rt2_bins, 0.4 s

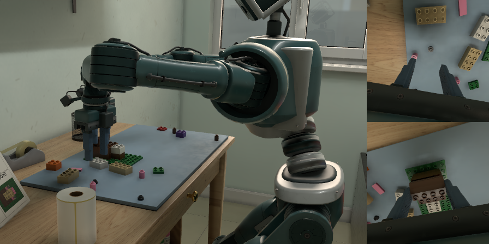R 539 22 80, -1 0 -100, -1 -100 0, 63. L 430 230 102, 0 0 -100, -17 -98 0, 48. Base. Camera -134 1160 449, 32 -92 -23, -94 -34 4

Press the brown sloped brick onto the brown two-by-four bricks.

0 128 128 127 128 128 128 133 128 128 128 128 128 128 145 128 128 128
